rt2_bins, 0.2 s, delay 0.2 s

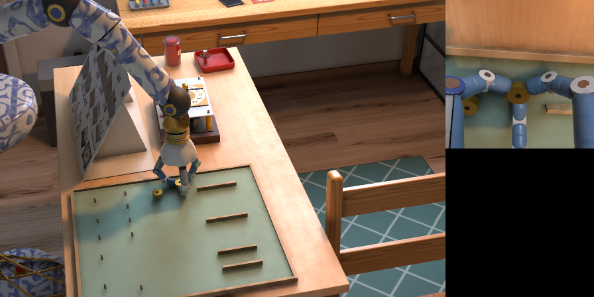R 568 -229 9, 0 0 -100, 91 -42 0, 19, tips 0 -19 132, 14 8 132, -16 9 132. Base. Camera 420 -1661 1183, 14 79 -59, 98 -19 -2

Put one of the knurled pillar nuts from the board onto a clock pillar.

0 128 128 135 128 128 132 247 128 128 128 128 128 128 128 128 128 128 128 128
